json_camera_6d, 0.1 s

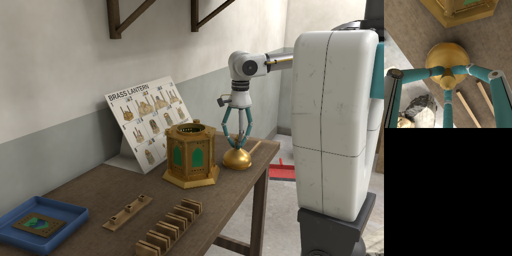R 163 61 1116, 0 94 34, -3 -34 94, 14, tips 0 -13 198, 11 6 199, -12 7 199. Base. Camera 511, -1 -94 -33
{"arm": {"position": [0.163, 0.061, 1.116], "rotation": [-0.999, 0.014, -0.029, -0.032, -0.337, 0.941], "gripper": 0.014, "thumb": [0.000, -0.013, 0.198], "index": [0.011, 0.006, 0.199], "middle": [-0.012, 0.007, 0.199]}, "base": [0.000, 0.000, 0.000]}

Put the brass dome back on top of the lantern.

{"arm": {"position": [0.163, 0.052, 1.113], "rotation": [-0.999, 0.014, -0.029, -0.032, -0.337, 0.941], "gripper": 0.000, "thumb": [0.000, 0.002, 0.193], "index": [-0.010, -0.006, 0.189], "middle": [0.008, -0.005, 0.190]}, "base": [0.000, 0.000, 0.000]}
